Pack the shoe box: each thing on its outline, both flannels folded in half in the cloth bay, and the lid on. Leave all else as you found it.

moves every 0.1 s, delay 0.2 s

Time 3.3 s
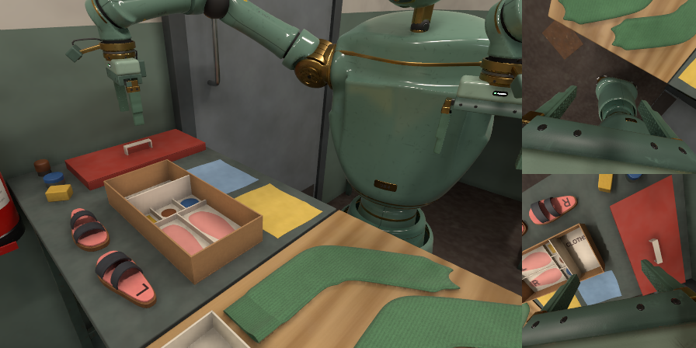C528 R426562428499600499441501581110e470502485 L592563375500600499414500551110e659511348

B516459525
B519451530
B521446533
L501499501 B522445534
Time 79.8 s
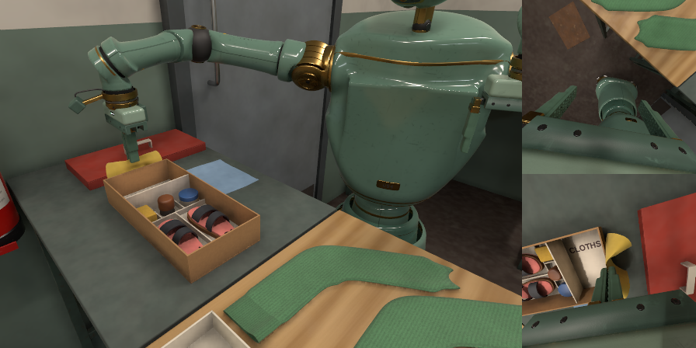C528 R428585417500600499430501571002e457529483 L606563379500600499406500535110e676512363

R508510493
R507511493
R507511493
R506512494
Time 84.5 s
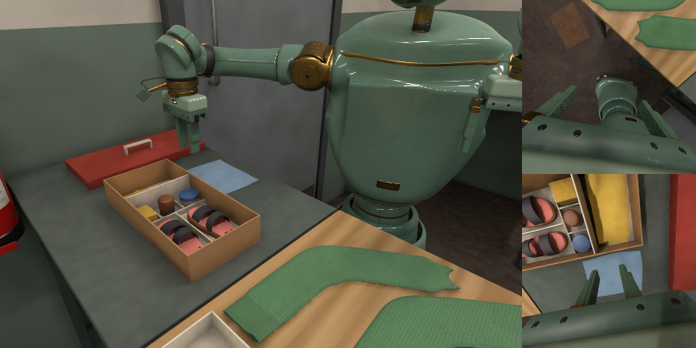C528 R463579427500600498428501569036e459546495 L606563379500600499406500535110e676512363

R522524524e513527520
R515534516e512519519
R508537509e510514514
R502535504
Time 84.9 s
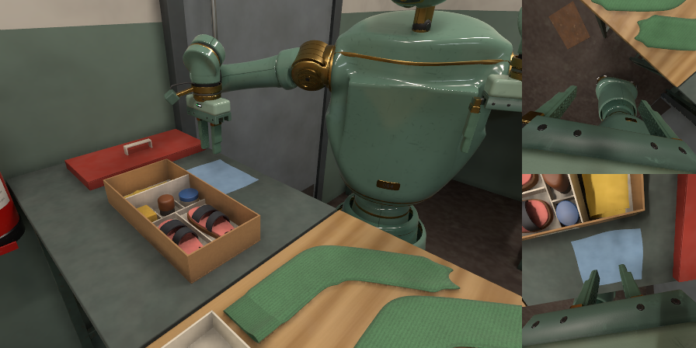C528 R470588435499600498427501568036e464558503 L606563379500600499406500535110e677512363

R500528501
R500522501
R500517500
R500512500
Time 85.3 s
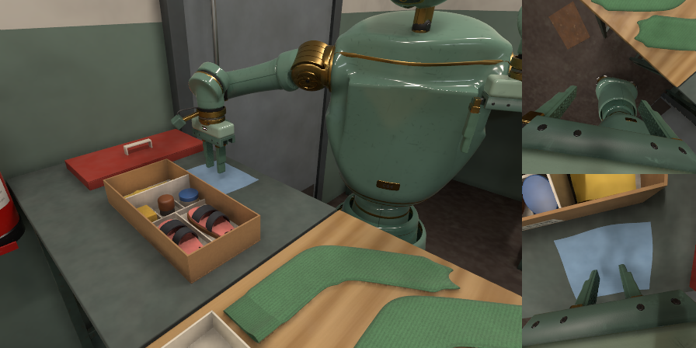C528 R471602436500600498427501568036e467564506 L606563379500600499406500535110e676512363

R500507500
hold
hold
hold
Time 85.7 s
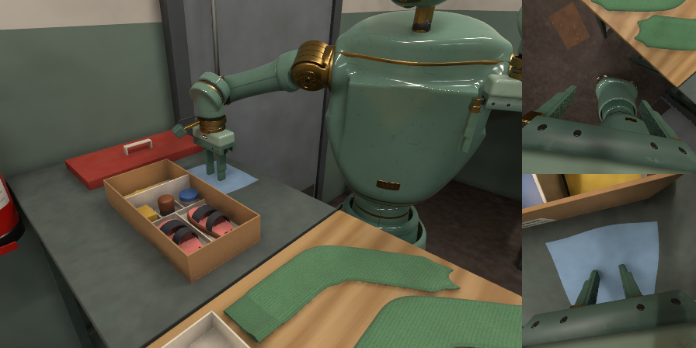C528 R471604436500600498427501568036e468567506 L606563379500600499406500535110e676512363

R501502500
R501502500500500500495
hold
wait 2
R500502500500500500495
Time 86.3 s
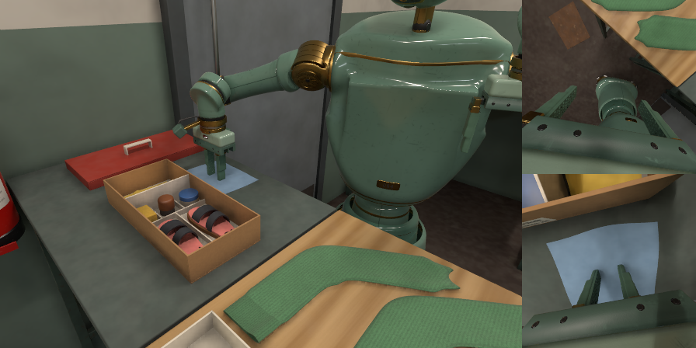C528 R471604435499600498427501568031e468567506 L606563379500600499406500535110e676512363

hold
R500502500500500500495
hold
R500502501500500500494
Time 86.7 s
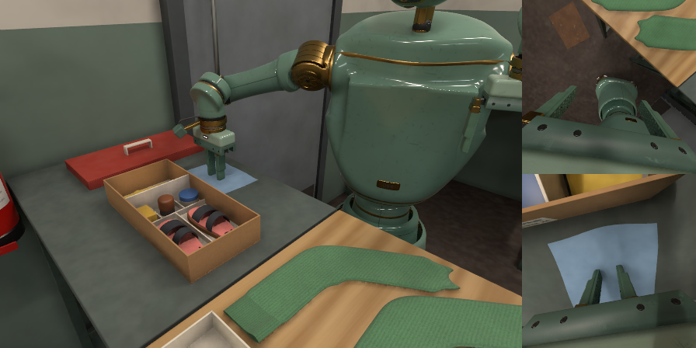C528 R471604435499600498427501568023e468566506 L606563379500600499406500535110e676512363

hold
hold
R500502501500500500495
hold
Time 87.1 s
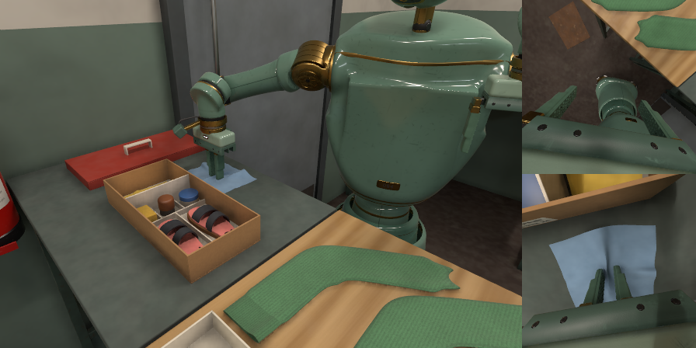C528 R471604435499600498427501568018e468567506 L606563379500600499406500535110e676512363

R500502500500500499496
hold
hold
R500502500500500500497
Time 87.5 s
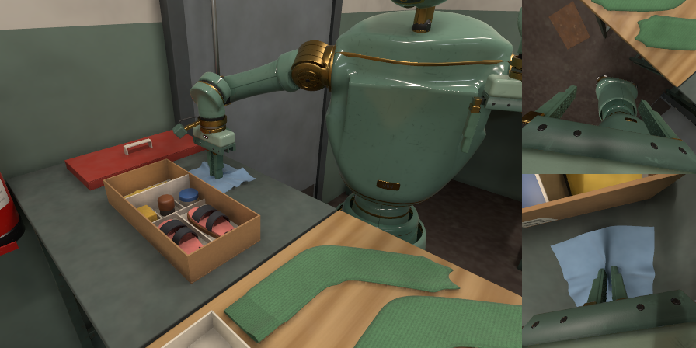C528 R471604435500600498427501568010e468567506 L606563379500600499406500535110e676512363

hold
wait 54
R500500500
R500497500
R500490500500500500495
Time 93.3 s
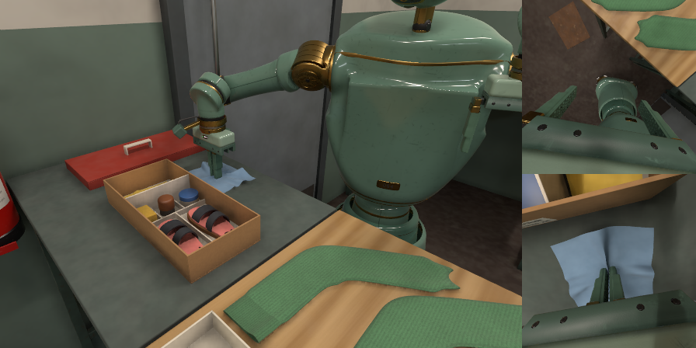C528 R471604435500600498427501568004e468566506 L606563379500600499406500535110e676512363

R501484500
R501480500
R500478500
R499477501
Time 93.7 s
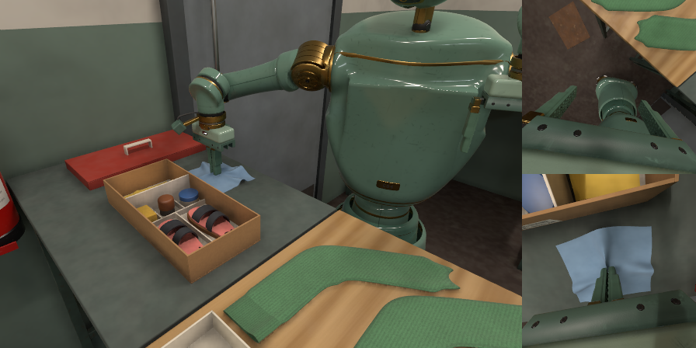C528 R471599435500600498427501568002e466562506 L606563379500600499406500535110e676512363

R500477501
R500477500
R500477499
R500477500
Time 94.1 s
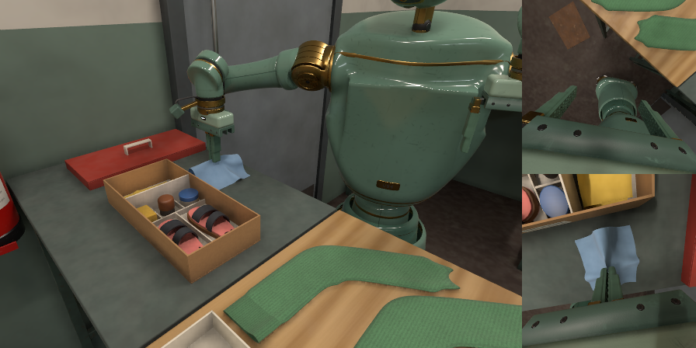C528 R471590435500600498427501568002e464556505 L606563379500600499406500535110e676512363

R500477500
R500479500
R501483501
R501488501
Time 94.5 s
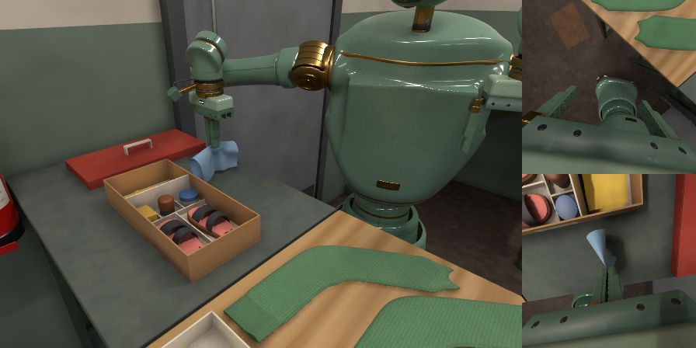C528 R471580435500600498427501568002e462551503 L606563379500600499406500535110e676512363

R500492501
R500496500
hold
hold
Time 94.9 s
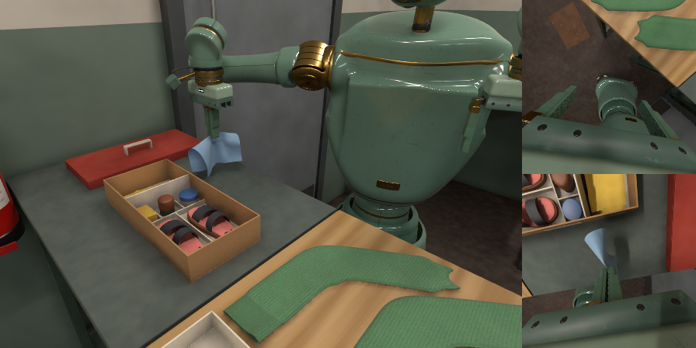C528 R471576435500600498427501568002e462549502 L606563379500600499406500535110e676512363

hold
hold
hold
hold
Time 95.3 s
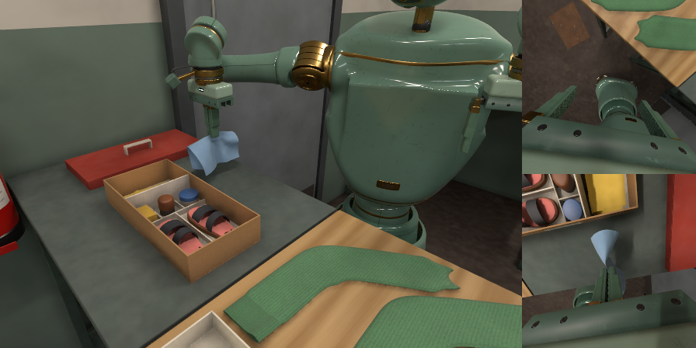C528 R471576435500600498427501568002e462549502 L606563379500600499406500535110e676512363

hold
hold
hold
hold
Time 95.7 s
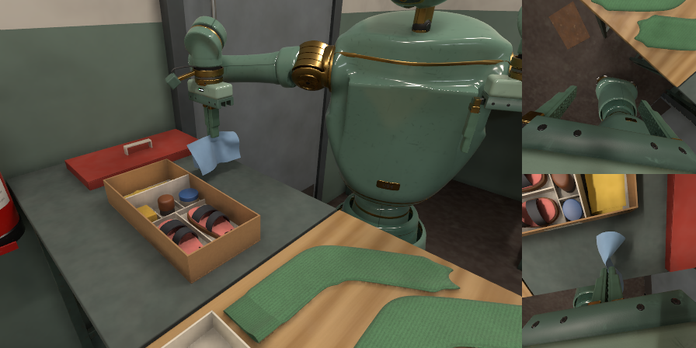C528 R471576435500600498427501568002e462549502 L606563379500600499406500535110e676512363

hold
hold
hold
hold
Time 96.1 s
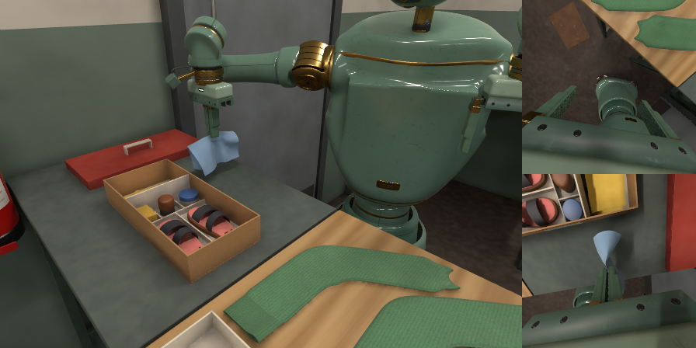C528 R471576435500600498427501568002e462549502 L606563379500600499406500535110e676512363

hold
hold
hold
hold
hold
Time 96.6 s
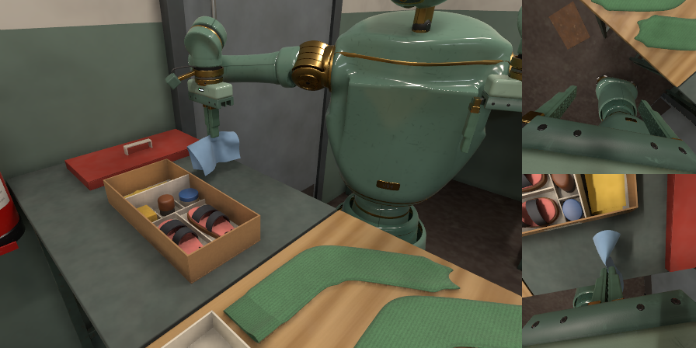C528 R471576435500600498427501568002e462549502 L606563379500600499406500535110e676512363

hold
hold
hold
hold
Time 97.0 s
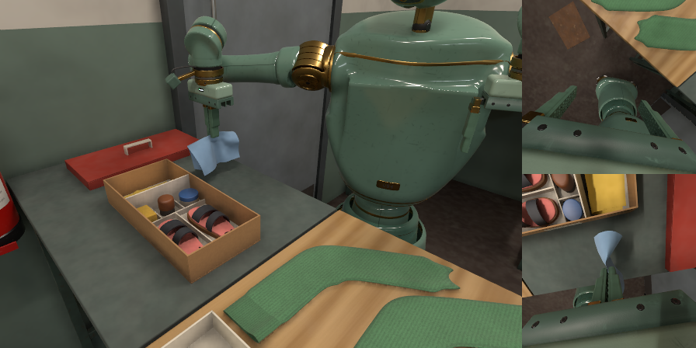C528 R471576435500600498427501568002e462549502 L606563379500600499406500535110e676512363

hold
hold
hold
hold
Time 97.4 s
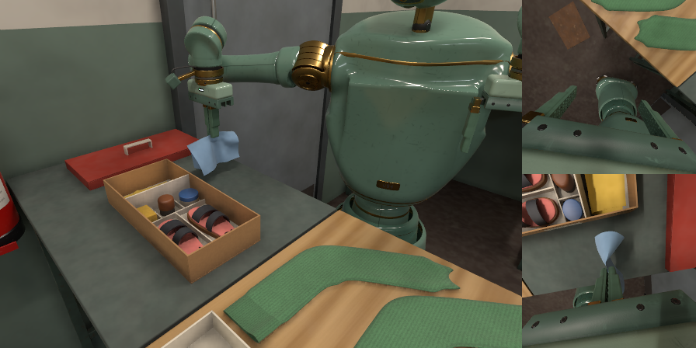C528 R471576435500600498427501568002e462549502 L606563379500600499406500535110e676512363

R497498501
R492496501
R484492502500501500500e500494502
R478488503e500492503
R472485504e499491501
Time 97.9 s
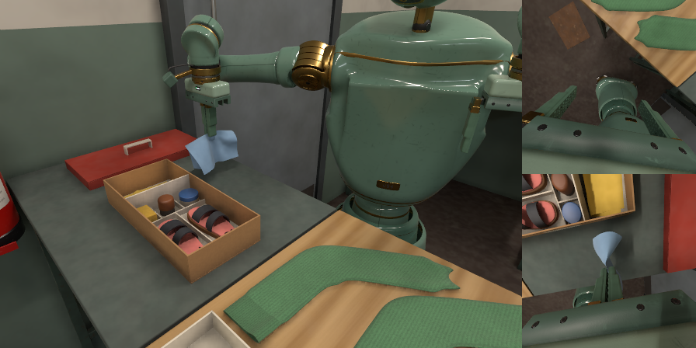C528 R466574436500600498427501569002e462548502 L606563379500600499406500535110e676512363

R467483504e498491500
R464485503e497490498
R463488502500501501500e497491495
R463493499
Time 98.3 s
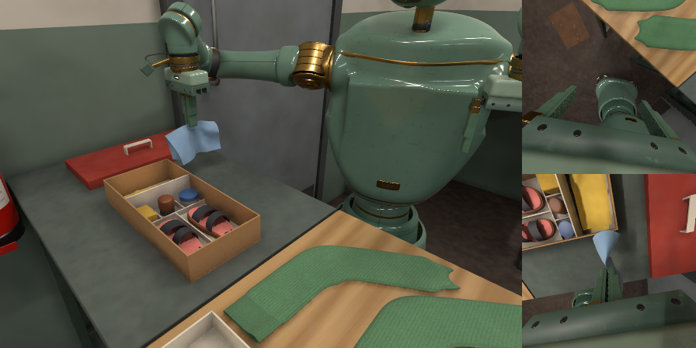C528 R452567437501600498427502569002e461544502 L606563379500600499406500535110e676512363

R463497495
R463500493
R464501492
R464501492500501501500
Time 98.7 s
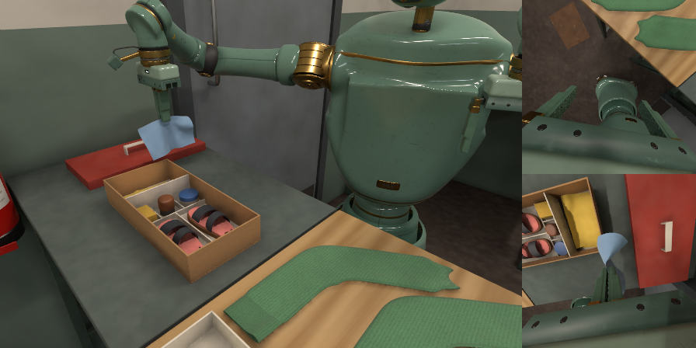C528 R438566435501600499428502569002e460541498 L606563379500600499406500535110e676512363

R463503491
R466511490
R471519489
R482525489
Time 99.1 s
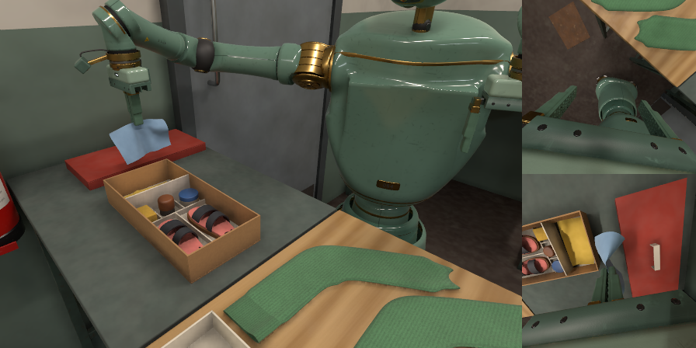C528 R423569431501600499428502570002e458537490 L606563379500600499406500535110e676512363

R493526490
R499521493
R500514495
R503508495
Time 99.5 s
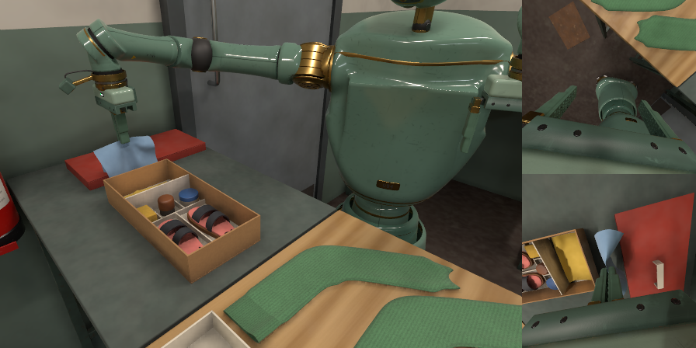C528 R419579427500600499428501570002e457536487 L606563379500600499406500535110e676512363

R506504494
R509503492
R509503491
R509504490
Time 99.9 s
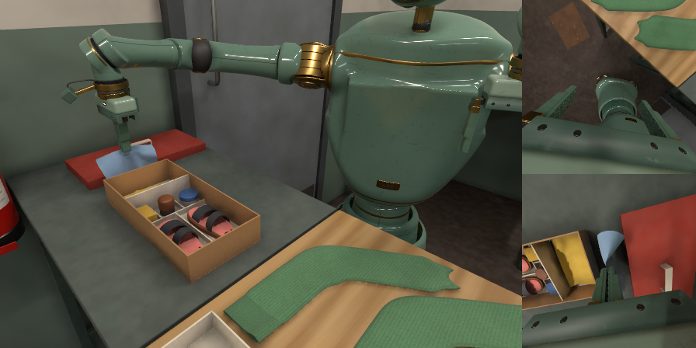C528 R421581424500600499428501570002e457537486 L606563379500600499406500535110e676512363

R509504490
R510503491
R510503491
R509504491
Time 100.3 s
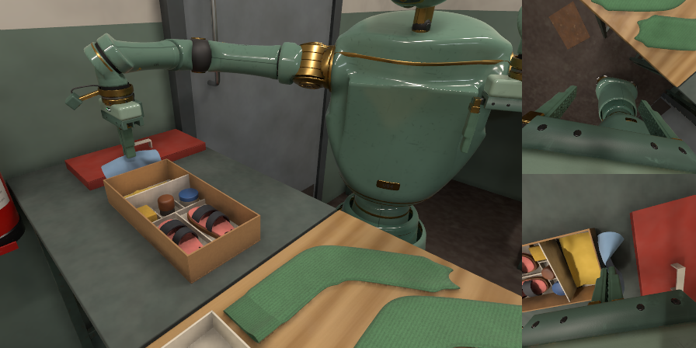C528 R425583419500600499428501570002e456536484 L606563379500600499406500535110e676512363

R509505492
R508506492
R508508492
R508509493
